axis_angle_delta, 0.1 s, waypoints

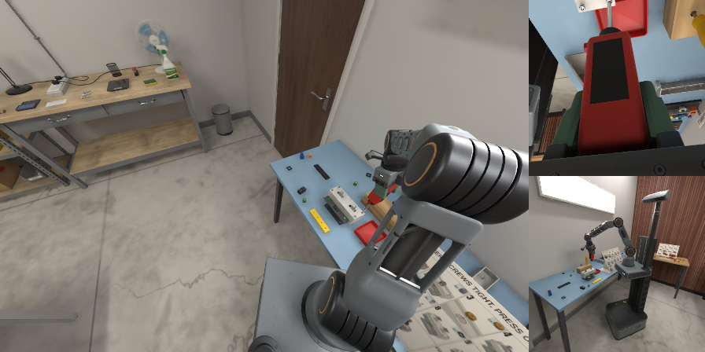R 434 -190 1100, -25 -19 -95, 58 -81 1, 42. Base. Camera 14 179 1617, 63 10 -77, 16 -99 0

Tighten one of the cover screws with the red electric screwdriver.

position: -0.1 0.0 -0.1; rotation: 0.39 0.11 -0.92 1.3; gripper: 3.2
base: 0.0 0.0 0.0
